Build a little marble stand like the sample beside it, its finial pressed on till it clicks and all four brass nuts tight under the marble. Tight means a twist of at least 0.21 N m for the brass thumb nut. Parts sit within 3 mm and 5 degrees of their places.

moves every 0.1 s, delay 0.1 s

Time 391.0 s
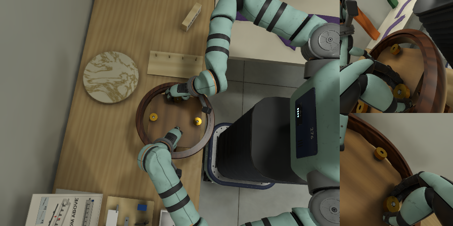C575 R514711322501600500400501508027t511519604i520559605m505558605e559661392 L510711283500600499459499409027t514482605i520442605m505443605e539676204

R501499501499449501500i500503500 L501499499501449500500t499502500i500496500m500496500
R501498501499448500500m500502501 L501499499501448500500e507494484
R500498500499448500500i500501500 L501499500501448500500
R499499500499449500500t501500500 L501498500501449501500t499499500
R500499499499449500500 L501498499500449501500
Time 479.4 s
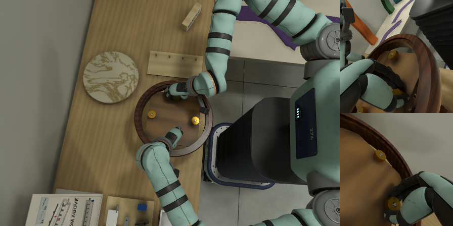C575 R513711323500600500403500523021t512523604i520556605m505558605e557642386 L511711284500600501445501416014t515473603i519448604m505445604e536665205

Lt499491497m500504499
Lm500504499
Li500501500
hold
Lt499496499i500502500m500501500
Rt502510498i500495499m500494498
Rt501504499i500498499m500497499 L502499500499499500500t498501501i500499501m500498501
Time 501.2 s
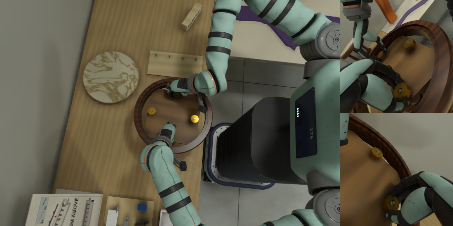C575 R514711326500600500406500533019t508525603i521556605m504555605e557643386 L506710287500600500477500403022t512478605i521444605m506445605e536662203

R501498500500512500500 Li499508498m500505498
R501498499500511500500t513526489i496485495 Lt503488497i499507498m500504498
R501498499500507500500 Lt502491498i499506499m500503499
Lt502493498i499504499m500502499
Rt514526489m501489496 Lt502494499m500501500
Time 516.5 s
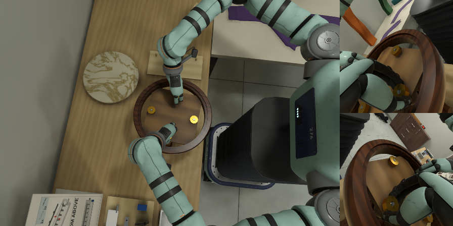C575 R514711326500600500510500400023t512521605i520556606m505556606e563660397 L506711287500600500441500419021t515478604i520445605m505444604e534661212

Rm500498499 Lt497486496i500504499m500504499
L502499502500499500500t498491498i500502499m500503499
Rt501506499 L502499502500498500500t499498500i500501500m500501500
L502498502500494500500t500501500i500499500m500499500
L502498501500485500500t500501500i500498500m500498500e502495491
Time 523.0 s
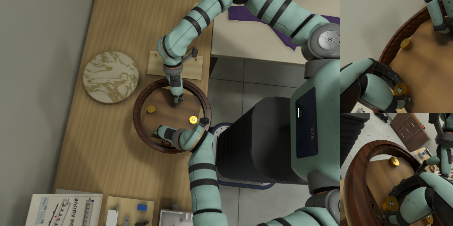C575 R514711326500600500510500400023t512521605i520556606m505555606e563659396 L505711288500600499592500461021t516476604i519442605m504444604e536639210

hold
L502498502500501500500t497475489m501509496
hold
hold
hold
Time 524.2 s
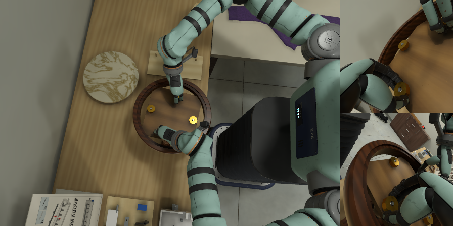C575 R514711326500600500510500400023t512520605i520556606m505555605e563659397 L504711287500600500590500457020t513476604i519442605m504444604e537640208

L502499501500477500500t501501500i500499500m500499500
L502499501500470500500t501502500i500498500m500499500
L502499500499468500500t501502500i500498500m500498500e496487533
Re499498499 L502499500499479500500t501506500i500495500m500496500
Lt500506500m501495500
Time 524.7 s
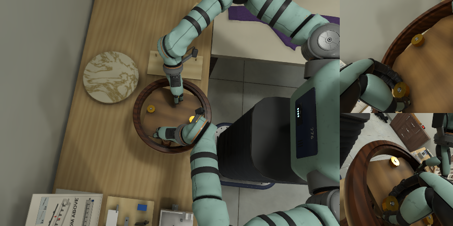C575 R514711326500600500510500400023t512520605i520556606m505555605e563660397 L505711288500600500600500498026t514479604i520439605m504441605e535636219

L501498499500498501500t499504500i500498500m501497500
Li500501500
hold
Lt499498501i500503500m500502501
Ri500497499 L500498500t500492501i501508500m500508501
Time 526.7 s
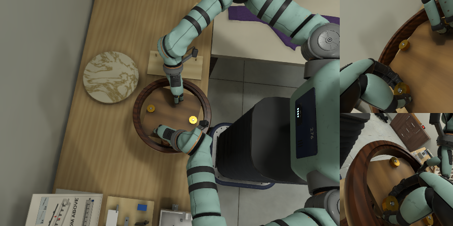C575 R514711326500600500510500400023t512520605i521556606m505555606e563659397 L504711288500600500590500456020t518476604i519443605m505445604e537640209

Lt494474489
hold
Rt501503500i499498500m500499500 Lt496480493i499511497m500508497
Rt500501500i500499500m500499500 L502498500t498493498i500504499m500503499
Rt500499500i500501500m500501500 Lt500501500i500499500m500499500
Rt500499500i500501500m500502500 Lt500501500i500499500m500499500
Rt500498500i500502500m500503500 Lt500502500i500498500m500498500
Rt500497500i500503500m500503500 Lt499502500i500498500m500498500
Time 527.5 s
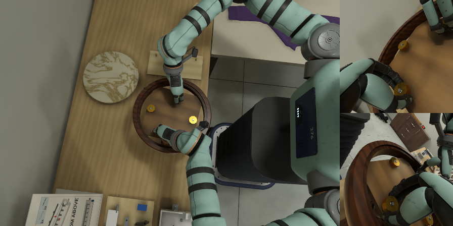C575 R514711326500600500510500400025t512519605i521557606m505557606e563658397 L504711288500600500589500455024t519478604i520442605m505443605e537640208

Rt500495500i500506500m500506500 Lt499506500i500495500m500495500
Ri500506499m500506499 Lt497506500m500493500
Rt501498499 Lt496505500m500495500
Ri499501500m500502500 Lt496502500m500498500
Ri499500500 Lt497501500
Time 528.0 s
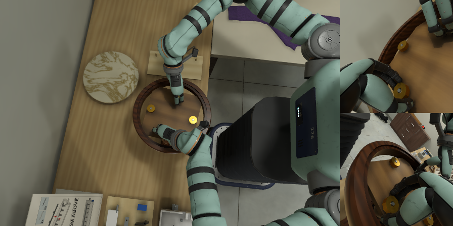C575 R514711326500600500510500400036t512515605i521564605m505563605e563659397 L504711288500600500589500455035t516484604i520437605m505436605e537640208

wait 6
R501498499
hold
R501499499
hold
Rm500499500 Li500501500m500499500
R502498501t500501500 L501499500500498500500m500501500
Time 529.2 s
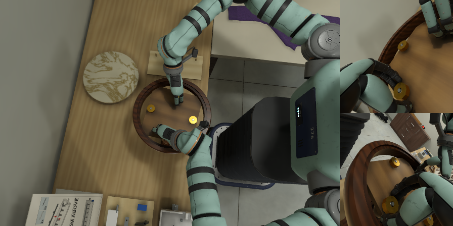C575 R514711326500600500510500400036t513515604i520564605m505564606e563659396 L504711288500600500589500455036t513485604i520436605m505436605e537640208

R503498502 L501499500500495500500
R502499501500502500500 L501499500500487500500
R501499500500504500500 L501499500500478500500
R501499500500505500500 L501499500500468500500
R501498500500505500500 L501498500500465501500
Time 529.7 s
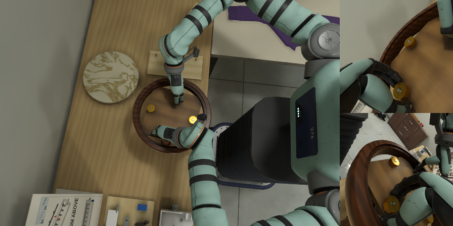C575 R514711326500600500505500400035t513516604i520564605m505563605e564658397 L504711288501600500598499480035t513485604i520437605m505437605e536639213

L502498500499477501500
hold
R502499498
hold
hold
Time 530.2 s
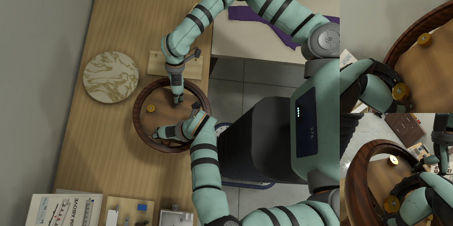C575 R514711326500600499502499400035t513516604i520564605m505563605e565658398 L504711288500600500600500507035t513485604i520437605m505437605e535636222

hold
Rt500504500i500495500m500495500 Lt499495500i500506500m500505500
Lt499489500i500511500m500510500
Ri500495500m500494500 Lt500491501i500506500m500508501
Rt500504500i500496500 Lt501491498i499504498m500503499
Rm500499499 Lt503478492i498511496m500508496
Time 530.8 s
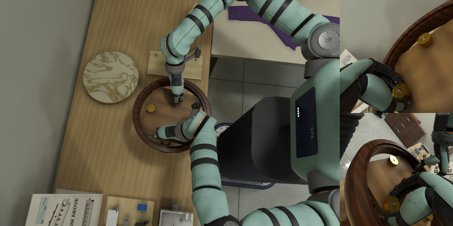C575 R514711326500600499502499400027t513519604i520559605m505559606e565658398 L504711288500600500600500507023t512479605i521443606m505443606e535636222

Rt500501500i500499500m500499499 Lt505464481i497519492m499516491
Rt501514496i499492498m500491497 Lt505463480i497521492m499517491
Rt503529489i498485495m499484494 Lt505462479i497524491m499520491
Rt505537482i498480492m499479491 L500498499
Rt504534484i498482493m499481491
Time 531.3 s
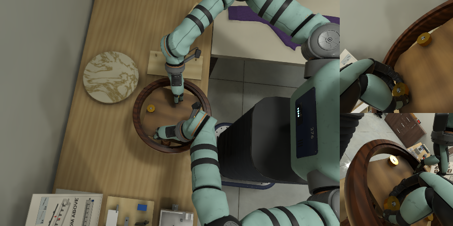C575 R514711326500600499502499400021t514523604i520556605m505556605e565658398 L504711288500600500600500507018t512475604i522445605m502444604e535636222

Rt502530487i498483494m500482492 L500498498500503500500i494520492
Rt501525490i497486495m501485494 L500498498500510500500
Rt500520493i498489497m501488496 L499498498500516500500
Rt499514496i498492498m501491497 L499498497500519500500
Rt499509498i499494499m500493498 L500498497500521500500
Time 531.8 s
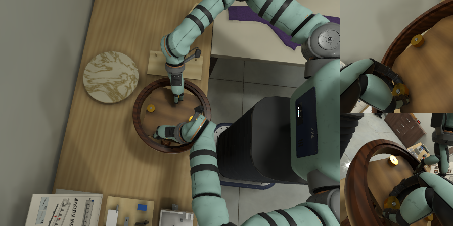C575 R514711326500600499502499400021t514523604i520556605m505556605e565658398 L504711289500600500599500489018t513476604i519445605m500446604e535638218

Rt498503499i499497499m501495498 L500498498500522500500t504462478i498523490e503506481
Rt498502499m500496499 L500498499501522500500
Rt498502499i500498499m500497499 L500498500501522500500t499463479
Rt499505499i500497500m500496499 L500498500500517501500
Rt499511498i500495499m500494498 L501498501500508501500t494463479i499525490
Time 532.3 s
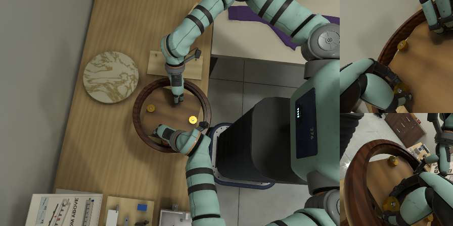C575 R514711326500600500502500400024t513520604i520556605m505556605e565658398 L504711288500600500587500451016t521474603i517443605m500449603e537641208

Rt500518495i499491498m500491497 L501498501
Rt501522493i499490497m500489496
Rt500520494m500490496 Lt492467481i491518492
Rm500489496 Lt491472485i490514494m505516492
Rt500515496i499492498m500492497 L501498500500501500500t496480491i492512495m505512494
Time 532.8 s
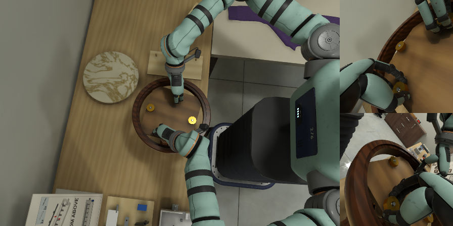C575 R514711326500600500502500400021t513522604i520556605m506556605e565658398 L504711288500600500585500448013t518472603i526448605m499446604e537642207

Rt500505499i499497499m500497499 L501498500t498493498i499505499m502505498
Rt500499500i500501500m500501500 Lt501500500i502502499m499502499
Rt500499500i500502500 Lt500501500i502501499m499501499
Rt500499500i500502500m500502500 Lt500501499i501500499m499500499
Rt500498500i500502500m500502500 Lt500502500i501499500m499499500
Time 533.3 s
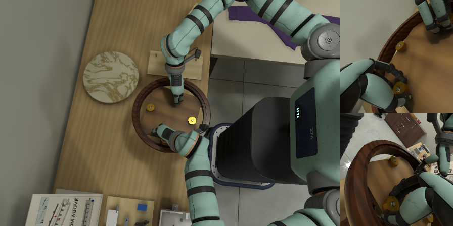C575 R514711326500600500502500400026t514520604i521558605m506558606e565658398 L504711288500600500585500448017t519475603i528446604m499444604e537642207

Rt499495500i500506500m500507500 Lt498507500i500494500m500494500
Rt499495500 Lt495511501i497490501m503488501
Rt499497500m500504500 Lt495509501i495492501m506487501
Lt496505501i494495501m504494501
Li496499500m504501500
Ri499500500 Lt498500500i496500500m502505500
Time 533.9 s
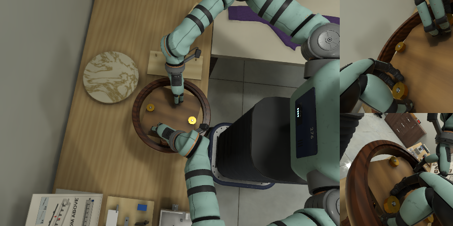C575 R514711326500600500502500400036t513515604i521564605m506564606e565658398 L504711288500600500585500447038t515485604i524437605m503431605e537642207

hold
hold
R501498500500502500500i500499500m500499500 L500498500500502500500
R501498500500505500500 L499498500500505500500m500501500
R501499500500513500500 L499499500500513500500
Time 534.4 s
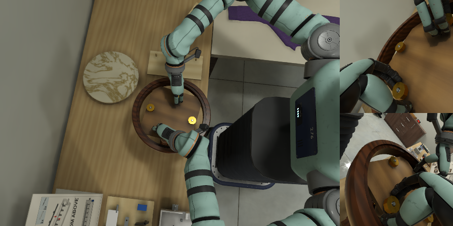C575 R514711326500600500500500400036t513515604i520563605m506564606e565658399 L503711289500600500584500445036t513485604i520437605m505436605e537642206

R501499500500523500500 L500499500500522500500
R501498500501534500500 L502499500500532499500
R501498500501542500500 L501499499500540500500
R502499500500545501500 L500498499501543500500e498529494
R502499499500546500500 L500499500501544500500
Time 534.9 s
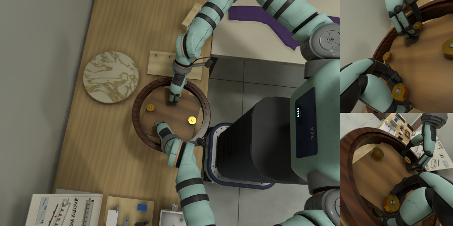C575 R514711327501600501451501413035t513515604i520563605m506563606e569650402 L503711289500600499549499413035t513485604i520437605m505437605e538644203

R501499499500547500500 L501499500501546500500
R500498500500549501500 L501499500500547500500
R500498500500537501500 L501499501500536500500
R501498500500516501500 L502498501500516500500
R502498500 L502498500500504500500
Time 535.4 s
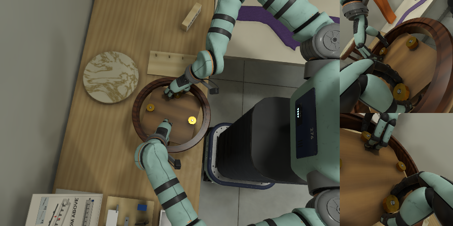C575 R514711327500600499402500478035t513515604i520563605m506563606e566645398 L503711289500600500470500405035t513485604i520437605m505437605e535660208

hold
Rm500499500 Li500501500m500501500
R501499499t500506500i500494500m500494500 L501499499t500496500i500505500m500505500
R501499498500501500500t500511500i500490500 L500499499
R501499498i500495500m500494500 L500499499t500496500i500505500m500505500
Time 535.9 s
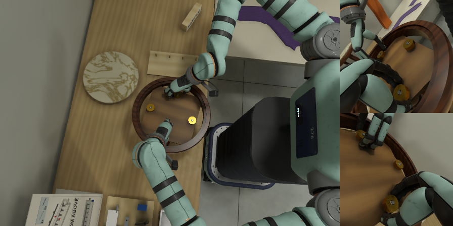C575 R515711327500600500402500481033t513516604i520562605m506562606e565645398 L503711289500600500467500406034t513484604i520438605m505438605e535661209

Rt500504500i500499500m500494500 Lt500496500i500504500m500504500
Rt501509498i499494499m499494498
Rt503525490i498485495m499487494 Lt500501500i500501500m500501500
R501499499500504500500t505536482i497479492m499481490 Lt501483495i499509497m500508496
R501498499500511500500t503529487i498484494m499485493 Lt503469488i498516495m499515493
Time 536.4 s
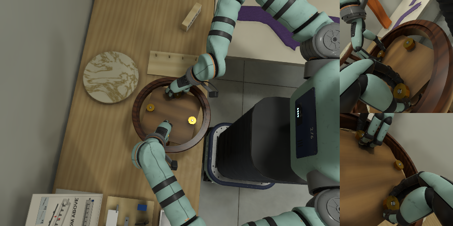C575 R514711326500600500401500483021t513523604i520556605m505557605e565645397 L503711289500600500467500406025t513481604i520443606m505443606e535661209

R501498500500518500500t503531486i498483494m499483493 Lt504465484i497518493m499517492
R502498500500521500500t505532486 Lt504468486
R502498500501523500500t507535483i497481493m499481491 Lt505470487i497517494m500515494
R501498500501523500500t507529488i496485495m499483493 Lt504474490i499515495m501513495
R501498500500523500500t509530487i496484495m499482492 Lt503479493i500512496m501510496
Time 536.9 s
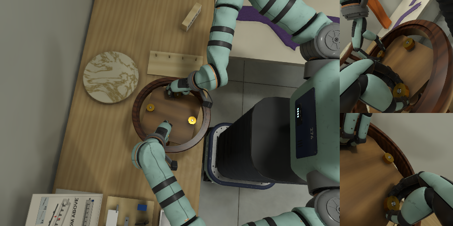C575 R514711326500600500402500519018t508524604i522554605m506557605e560644391 L503711289500600500467500406020t512477604i519444605m504445605e535661209

R502498501500524500500t512531486i495484494e489488478 Lt503485496i500509498m501508498
R502498502501518500500t514532485m498481491 Lt502490497i499507498m500506498
Rt516529488i496487495m497483493 Lt502493499i498505499m500505499
R502498502500502500500t517526490i496488496m497485494 Lt502496499i499505499m500504498
R502498502t517524491i496489496 Lt502497500i499504499m500504499
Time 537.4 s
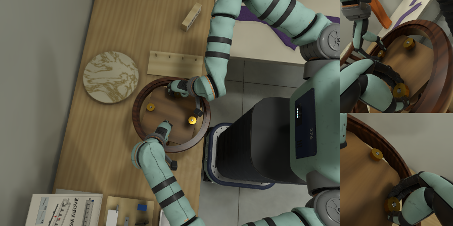C575 R514711326500600500411500546018t504524603i522553605m506557605e556639382 L503711289500600500467500406022t512478604i520443605m505443606e534661209

Rt515522493i496490497m499487495 Lt502495499i499505499m500505498
Rt507511498i498495499m500494498 Lt502491498i499507498m500507498
Rt498500500i500499500m501500500 Lt502487497i499508498m500508497
Ri501500500m501501500 Lt502486497i499509498m500509497
Rt499499500i500501500m500502500 Lt502486496i498509498
Rt500499499i500502499m500502499
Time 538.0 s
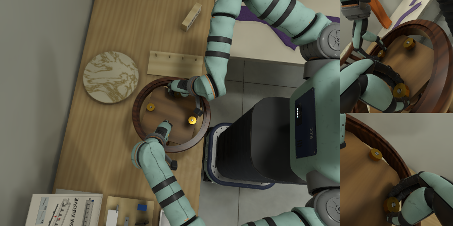C575 R514711326500600500411500546022t505522604i523555606m505557606e556639382 L503711289500600500467500406022t512478604i520444605m505444605e534661209

Rt500498499i500503499m500503500 Lt503488497i499508498m500507498
Rt503492500i499508499m500507500 Lt503491498i499506498m500506498
Rt505493501i498508500m500505500 Lt502492498m500505498
Rt506495501i498505500m500503500 Lt502493499i499505499
Rt505499501
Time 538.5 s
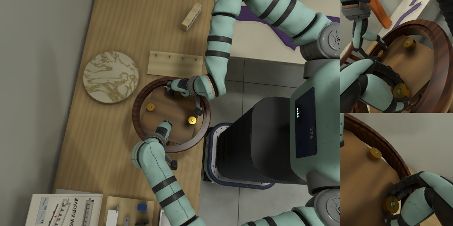C575 R515711326500600500412500547036t508515604i521563605m505564605e556639382 L503711289500600500467500406022t513479604i520444605m505444605e534661209

Lt502490498i499506499
hold
Lt502491498
Rt501500500 Lt502493499i500505499m500504499
Lt502495499i500504499m500503499
R501495499500496500500t501499500i499501501m500501500 Lt502496499
R501490499500491500500 Li499503499
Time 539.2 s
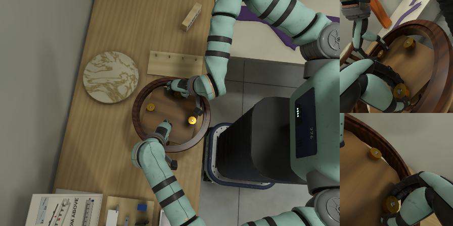C575 R515711326500600500411500546036t512515605i521564605m505564605e556639382 L503711289500600500467500406023t513479605i520444606m505444605e535661209

R502486499500486500500 Lt502497499m500503499
R502485499500483500500 Lt502494499i499505499m500504499
R502488497500482500500 Lt502490498i499507498m500506498
R503493495500481500500 Lt503484496i499509498m500508497
R504496493500481500500 Lt503483495i499509497m500509496
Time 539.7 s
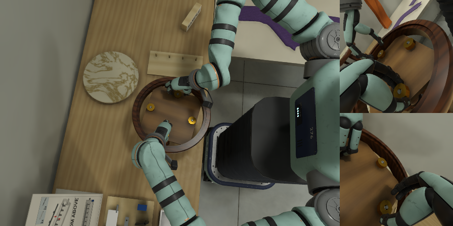C575 R515705325500600500402500518038t513514605i520565606m505565605e560639389 L503711289500600500467500406022t513479604i520444605m505444605e535661209

R505497492500481500500 Lt502485496m500508497
R505497493500481501500 Lt502487497i499508498m500507498
R505497493499481500500 Lt502488497
R504497493499481500500 Li499507498
R504497493500482500500 Lt502490497m499506498
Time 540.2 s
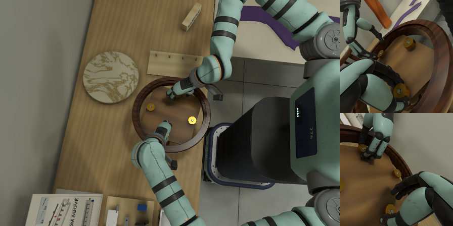C575 R517704322500600500402500480038t513514605i520565606m505565605e564642395 L503711289500600500467500406022t513478604i520444605m506444605e535661209

R505497492500482500500 Lt502492498i499505498m499505498
R505498492500481500500 Lt502493498i499505499m500504498
R504498493500481500500 Lt502491498i499506499m500505498
R504498493499481500500 Lt503485496i499508498m500508497
R505498493499481500500 Lt503481495i499511497m500510497
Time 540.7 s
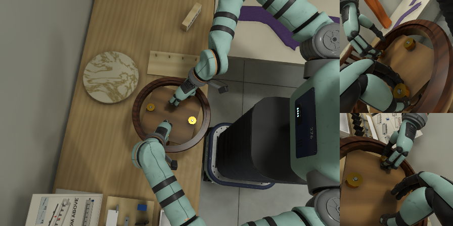C575 R518703318500600500415500447038t513514605i520565606m505565605e566645398 L503711289500600500467500406022t513479604i520444605m505444605e535661209

R505498492500481500500
R504498492500481500500 Lt503483495i499510497m500509497
R505499492500481500500 Lt503486496i498508498m500507497
R505499493500481500500 Lt502490498i498506499m500506498
R505498493500481500500 Lt502493499i499505499m500504499
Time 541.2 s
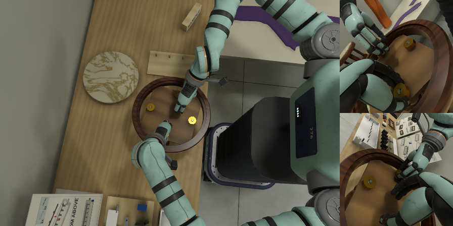C575 R520703314500600500440500420038t513514605i520565606m505565605e566647398 L503711289500600500467500406022t513478604i520444605m505445605e535661209

R504498492500481500500 Lt502494499i499504499m500503499
R505499492500481500500 Lt502495499
R505500493500481500500 Lt502496499i499503499m500502499
R504499492500481500500 Lt502498499i500502499
R505499492500481500500 Lt502497499i500503499
